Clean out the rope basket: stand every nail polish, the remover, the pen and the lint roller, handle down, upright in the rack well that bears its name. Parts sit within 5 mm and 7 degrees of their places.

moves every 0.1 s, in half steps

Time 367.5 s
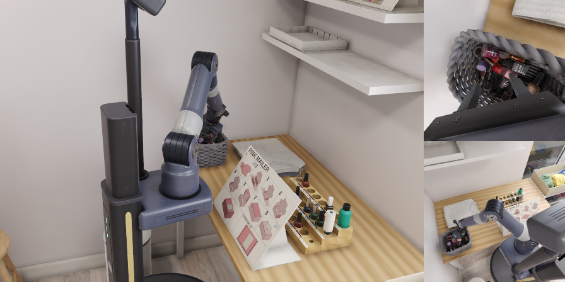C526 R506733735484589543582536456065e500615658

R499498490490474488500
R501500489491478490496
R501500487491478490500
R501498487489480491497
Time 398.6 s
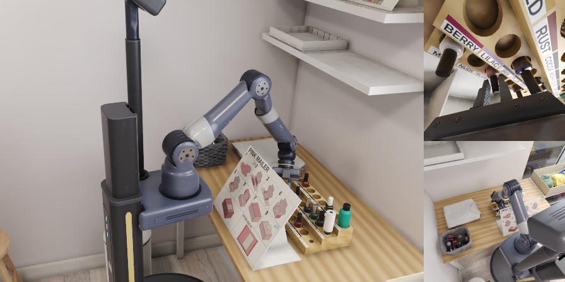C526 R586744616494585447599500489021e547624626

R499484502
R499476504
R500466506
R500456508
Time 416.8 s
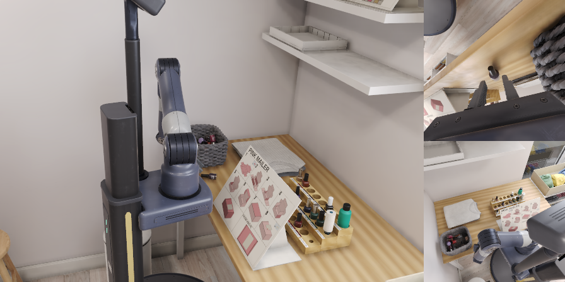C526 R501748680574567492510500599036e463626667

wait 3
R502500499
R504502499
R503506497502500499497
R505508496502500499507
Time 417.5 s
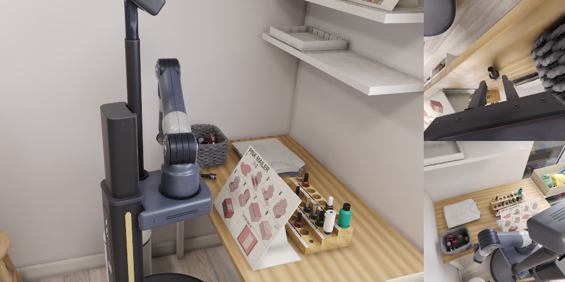C526 R502749680574567493510500599033e463626667

R505508496500500500500
R506508498501502502497
R506510498
R507510496
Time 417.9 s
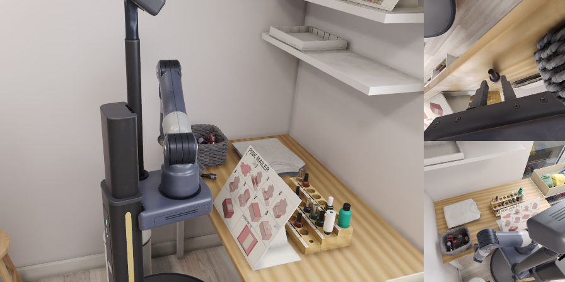C526 R503750680573567492511500599030e464628669

R507508496
R507508496500502500500
R507510496
R506508498500502500503
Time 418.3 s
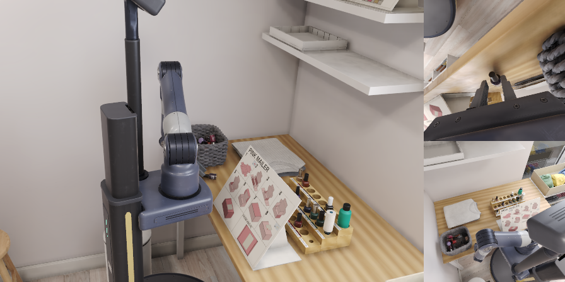C526 R505753679573567491512500599030e464630670

R506508498
R507508496
R507508496500500500495
R508508498
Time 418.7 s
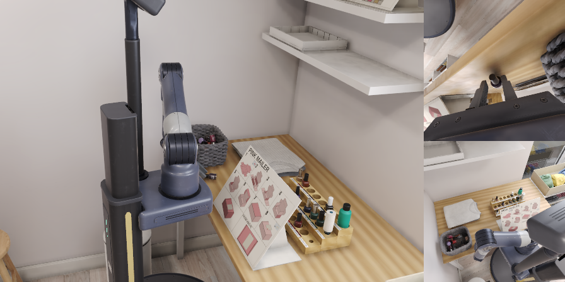C526 R506755679573567491512500599028e465632671

R506510498
R506508498
R508506498
R506506498
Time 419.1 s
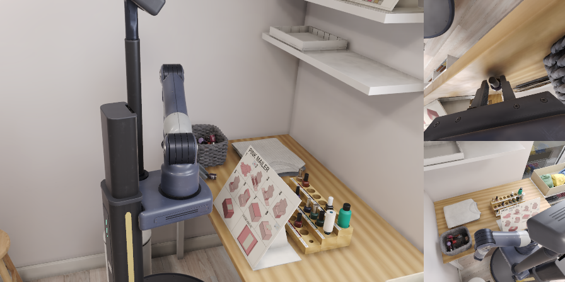C526 R507757679573567491513500599028e466633672

R503504497
hold
hold
R500500500500500500495
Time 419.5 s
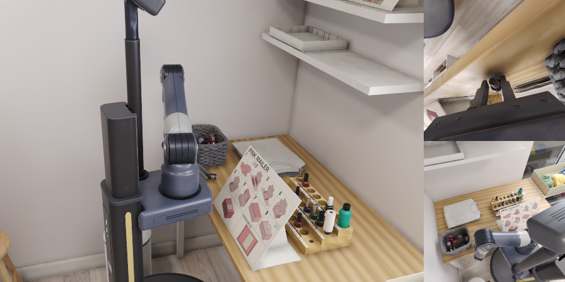C526 R507757679573567491513500599028e467634673

hold
R499498498500500500495
R501498498500500500495
R502500499500500500495
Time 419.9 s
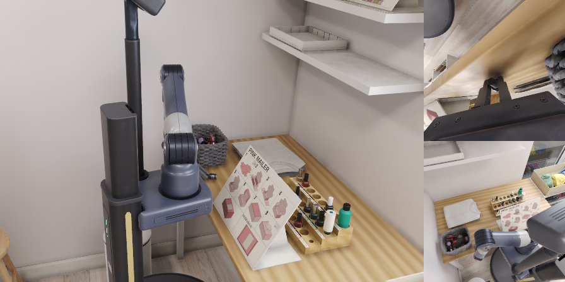C526 R508757679573567491513500599016e467634673

R500500500500500500495
R499498498500500500495
hold
R501500498500500500495
hold
R500498500
hold
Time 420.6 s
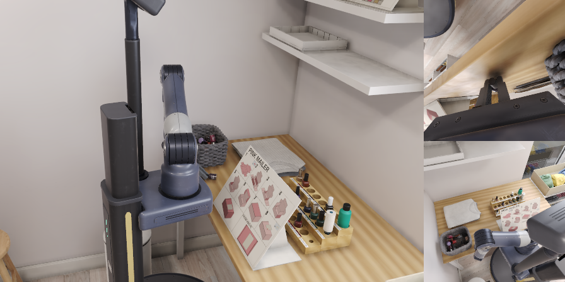C526 R507757679573567490513500599015e467634673

hold
R501496498
R501492498
R501486498
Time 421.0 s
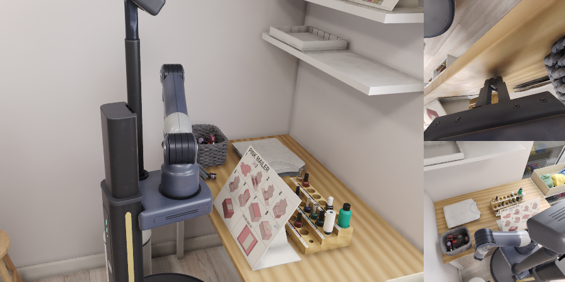C526 R507756679573567491513500599015e467633673

R501478498
R501462498
R502446499
R511434503498502501500
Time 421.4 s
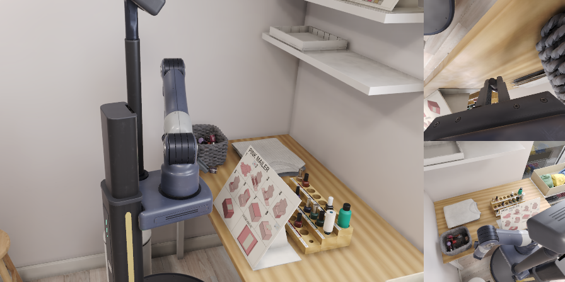C526 R508747679573568490513500599015e468626668

R526430503496504499500
R545430506489506499500
R560432506485508498500
R568434499483512499500
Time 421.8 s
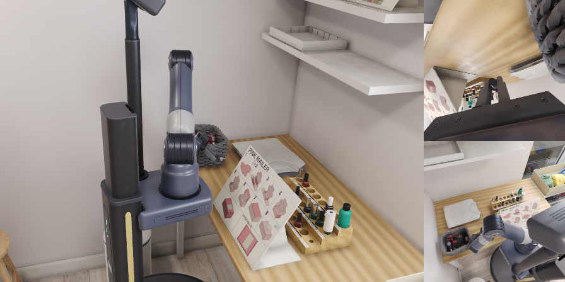C526 R518732680572566481518509598015e476615661

R569434493482512501500
R566432490480510504500
R564432484481510505500
R560432479484512509500
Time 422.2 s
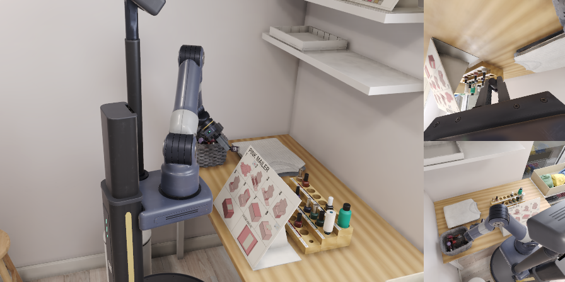C526 R533717678567565465525524594015e487609654

R561430472482512511500
R557432467483510513500
R554434464484510515500
R550440463484510517500
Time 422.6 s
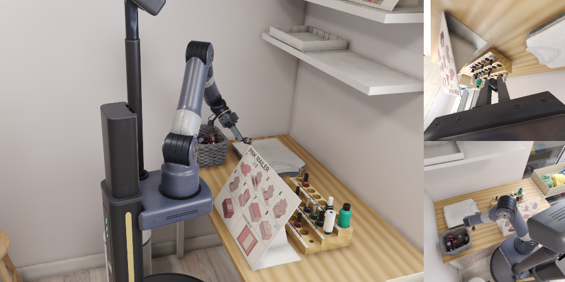C526 R545703671556567452529538588015e495602644

R547446462485510519500
R547450460485508521500
R545456460488506524500
R542462459489506526500
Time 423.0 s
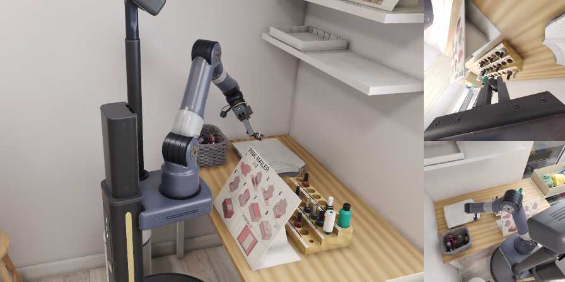C526 R555693663541571442526552582015e501599637

R540466459489504526500
R540472459491504527500
R539478462494502529500
R539486462494502531500
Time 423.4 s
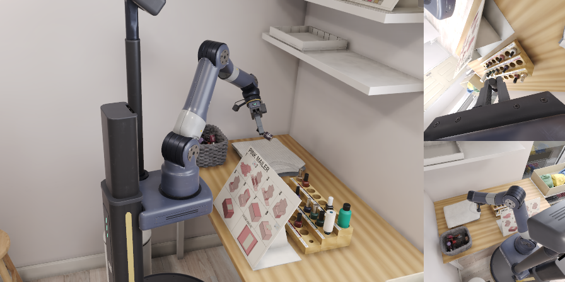C526 R564687655523574437515561578015e508599633

R538490464497500532500
R540496464499498534500
R542500463501498533500
R542506463501498533500
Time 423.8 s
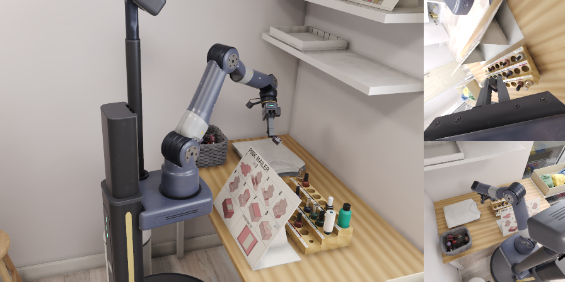C526 R573687647504577437498563577015e516602631

R542514463503496532500
R541522461505496532500
R543528461507494533500
R543534461510494535500
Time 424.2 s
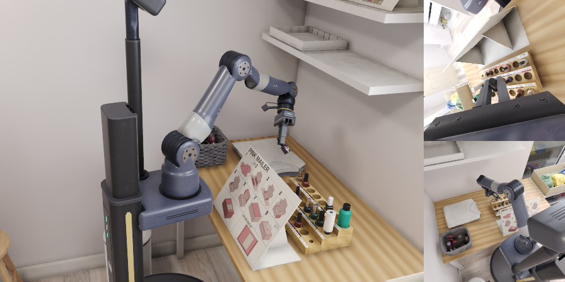C526 R583692639486579440479557580015e528607629

R543538461511494532500
R542540457513494532500
R541540453517494531500
R538542450519494530500
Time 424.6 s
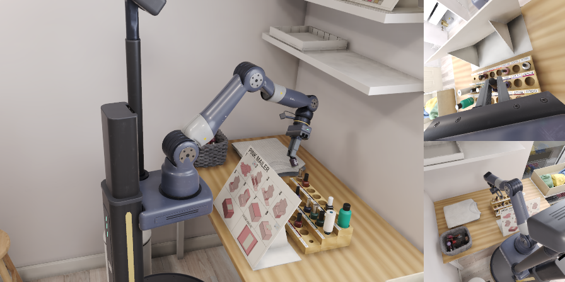C526 R592702630469580449464540584015e541616626

R533544449518494528500
R533544447522492527500
R530542446524492526500
R527542449523494523500
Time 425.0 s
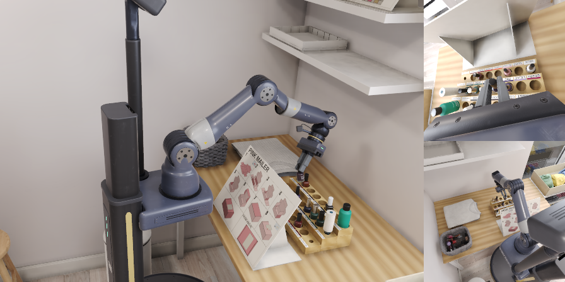C526 R599711618454579460453517587015e553626619

R524544454520494519500
R518544460517496516500
R512544470512498513500
R508542483505498509500
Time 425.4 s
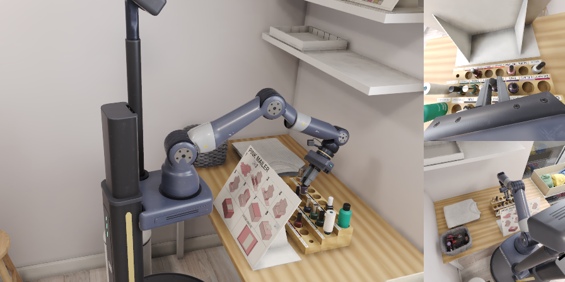C526 R603720611446578468450502587015e561637613

R504540493500498508500
R501536498
R499530498499500504500
R500520500499500502500
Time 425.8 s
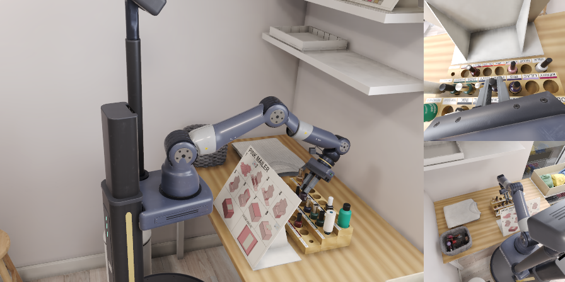C526 R604729610443575467449499586015e564645613

R500512500498500501500
R498504501498500501500
hold
hold
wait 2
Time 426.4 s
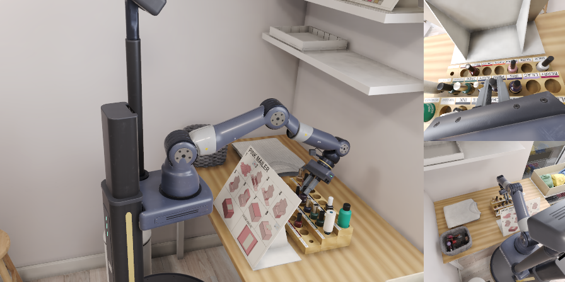C526 R604730611442574466449500586015e565647613

hold
R496498499
hold
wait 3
R498500501
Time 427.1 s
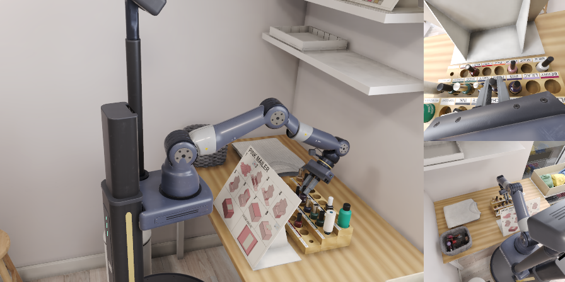C526 R604730611442574466449500586015e565647613

R498502501
R500504500
R499506498
R498508499
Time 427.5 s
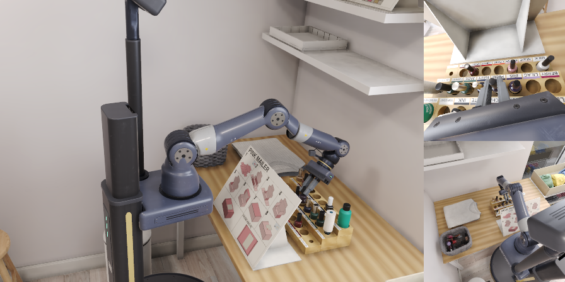C526 R604731611442574466449500586015e565647613

R498508499
R498510501
R498510501
R498510501
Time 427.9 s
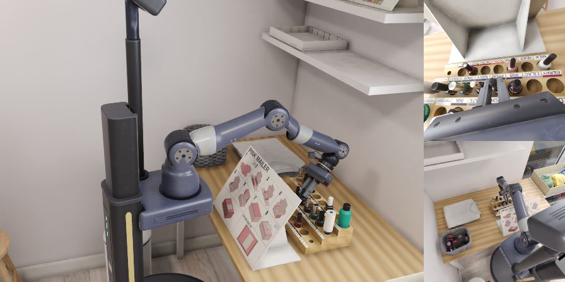C526 R604734611442574466449500586015e565649614

R499508498
R499508498
R498508501
R498508501
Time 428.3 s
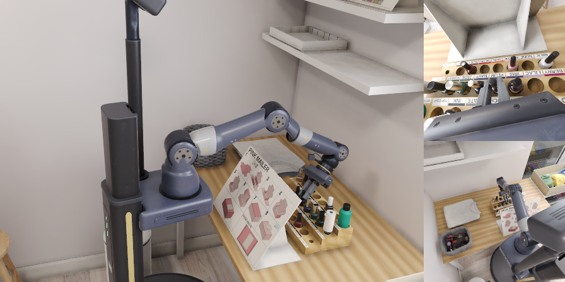C526 R604736611442574466449500586015e566650614

R498508499
R499508498
R499508498
R498508499
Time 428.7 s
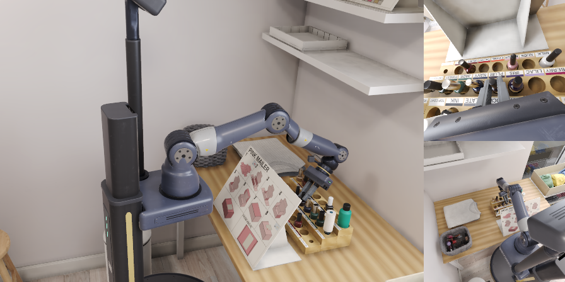C526 R604738611442574466449500586015e566652614

R498498499
hold
hold
hold
hold
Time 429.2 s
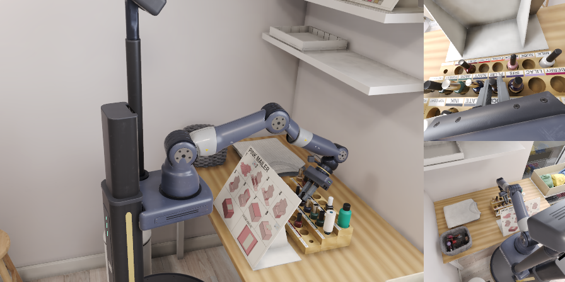C526 R604738611442574466449500586015e566651614

hold
R498498501500500500515
R498498501500500500506
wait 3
R499496498
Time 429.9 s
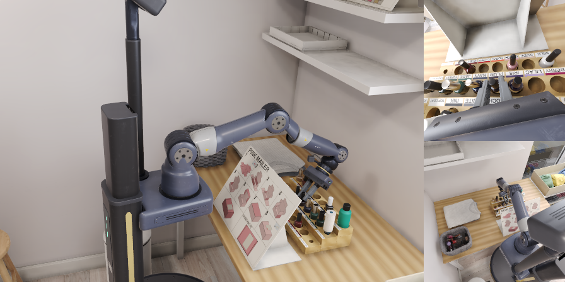C526 R604738611442574466449500586021e566651614

R500492500
R502486501
R505478505
R505470505501500498500
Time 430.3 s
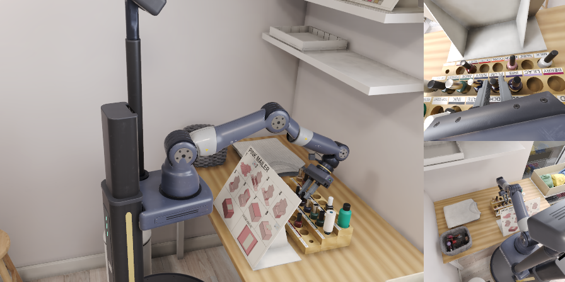C526 R604735611442574466449500586021e566651614

R505464503505500495500
R504458501506500492500
R502458501506500490500
R502466499506500490500
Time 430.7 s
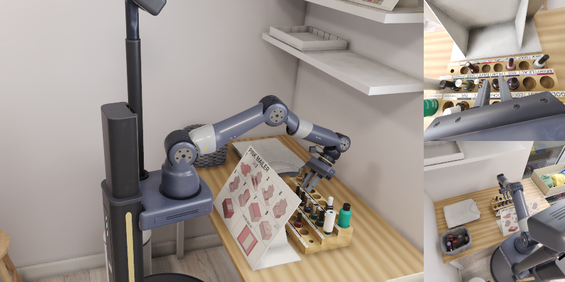C526 R606727612447579469449500586021e563643613

R500476500504500493500
R499488498
hold
hold
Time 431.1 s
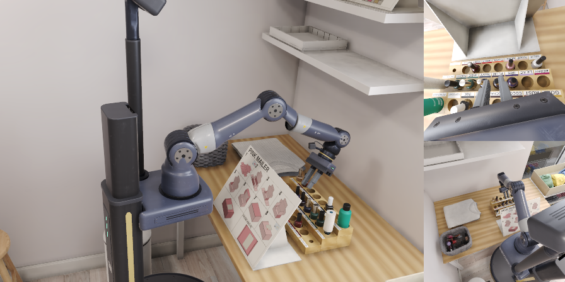C526 R606724612449581470449500586021e562639612

hold
R496496509499498498500
R496496524499494496505
R494496545498488492500
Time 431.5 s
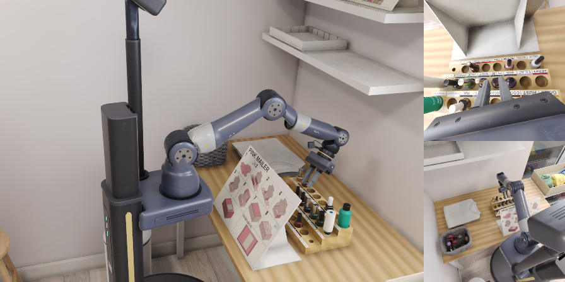C526 R606723614451581469447501585024e561638614

R490494565497482488500
R486490581496476487500
R482488590496474485500
R477490594498472484500
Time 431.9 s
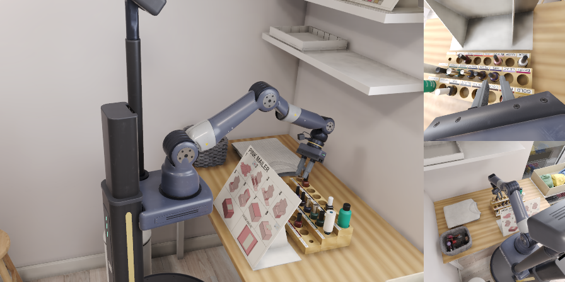C526 R603722631465584459434509575026e555634625

R473488595499472484503
R468488592499472484500
R464486591499472484500
R459486591502472485500
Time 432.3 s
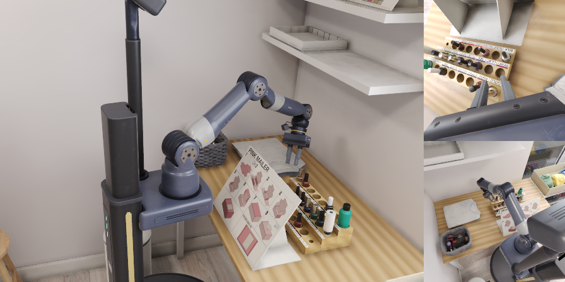C526 R597719652485587453422519559029e544628637

R459486589504472486504
R454486588504474486500
R449486585504474484500
R444486582504472486500
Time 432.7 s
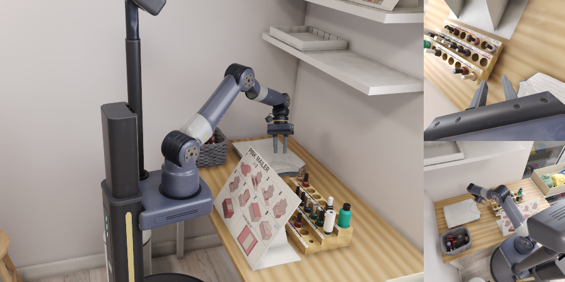C526 R587717672505589454413527542033e532623646

R441486579507472488504
R438486576507472488500
R435488572507472488500
R433490571509472489500
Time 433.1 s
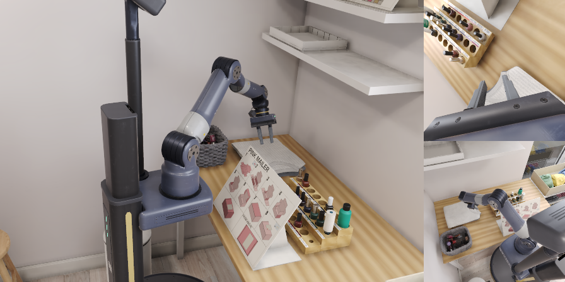C526 R573714690523589461409534524037e520618652

R430494570510472491503
R428498568508472491500
R426502567508472491500
R422504564509472493500
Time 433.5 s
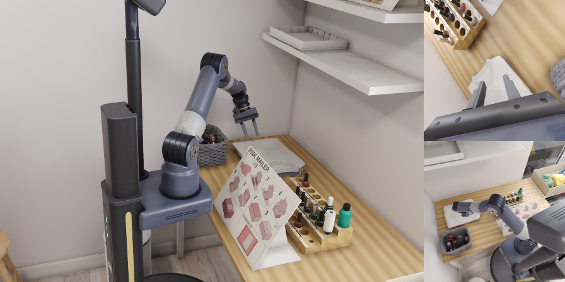C526 R557714705537589473408540507040e508616656

R419508560509472493500
R417512559509472495500
R416516557509472495500
R413518552507472496500
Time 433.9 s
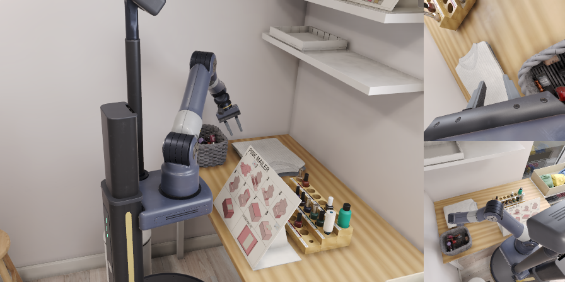C526 R539717719545588487411544490040e497616659

R412520548508472498500
R416524541508474500500
R421528535506478500500
R437532526506482498500
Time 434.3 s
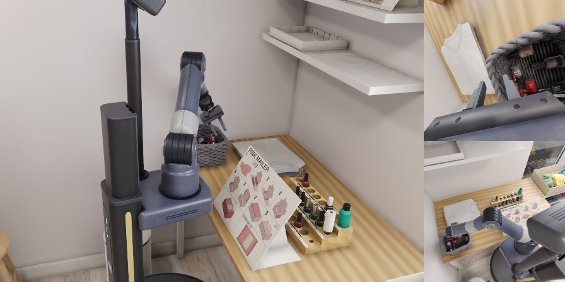C526 R521722729547588500415546475040e487617662

R452536520506484498500
R466544512502490501500
R478550504501494502500
R490552501
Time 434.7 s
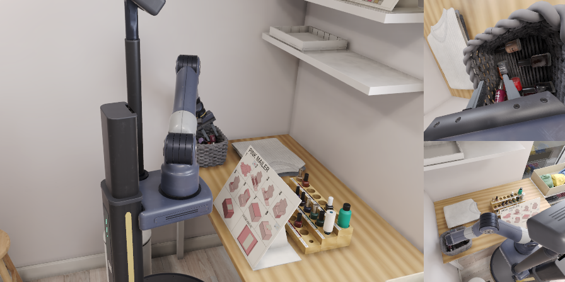C526 R513732732547588506417547469040e483622667

R499552498
R501548498
R501542498
R499528498
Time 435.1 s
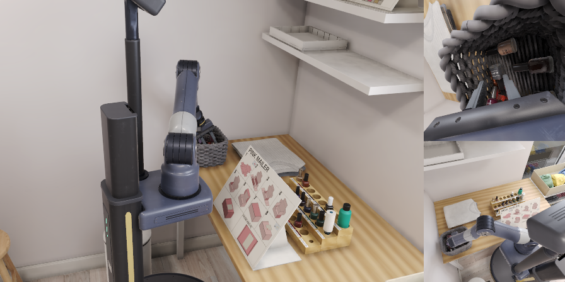C526 R512743732547588506417547469040e483629671

R501516498
R499506498
hold
hold
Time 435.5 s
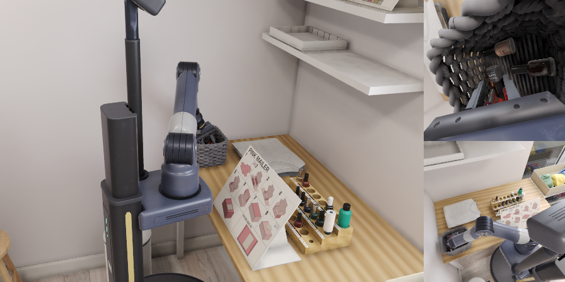C526 R512745732547588506417547469040e483630672

hold
hold
R501498498
R503498497
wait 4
R502502499
